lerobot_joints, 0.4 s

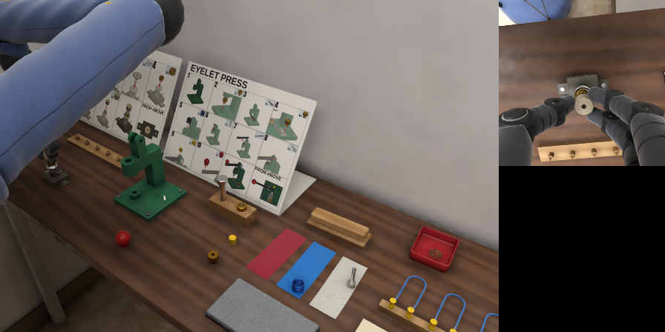R joints 100 -9 -98 101 -79 7 117, 537 304 90, 1 0 -100, 13 99 0, 13, tips 0 -19 176, 15 17 178, -15 17 178. Torso joints 633. Base. Camera 103 -750 763, 63 51 -58, 63 -78 0
{"j1.pos": 100.0, "j2.pos": -8.9, "j3.pos": -98.2, "j4.pos": 100.7, "j5.pos": -78.6, "j6.pos": 7.2, "j7.pos": 117.1, "grip.pos": 9, "thumb_x.pos": 0.0, "thumb_y.pos": -19.0, "thumb_z.pos": 176.1, "index_x.pos": 15.2, "index_y.pos": 16.6, "index_z.pos": 177.7, "middle_x.pos": -15.2, "middle_y.pos": 16.6, "middle_z.pos": 178.0, "t1.pos": 632.8, "forward.pos": 0.0, "left.pos": 0.0, "turn_left.pos": 0.0}

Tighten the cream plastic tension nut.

{"j1.pos": 99.8, "j2.pos": -8.8, "j3.pos": -97.8, "j4.pos": 100.8, "j5.pos": -79.2, "j6.pos": 7.1, "j7.pos": 131.3, "grip.pos": 0, "thumb_x.pos": 0.0, "thumb_y.pos": -9.3, "thumb_z.pos": 172.1, "index_x.pos": 15.2, "index_y.pos": 9.3, "index_z.pos": 174.3, "middle_x.pos": -15.2, "middle_y.pos": 8.5, "middle_z.pos": 174.4, "t1.pos": 630.4, "forward.pos": 0.0, "left.pos": 0.1, "turn_left.pos": 0.0}
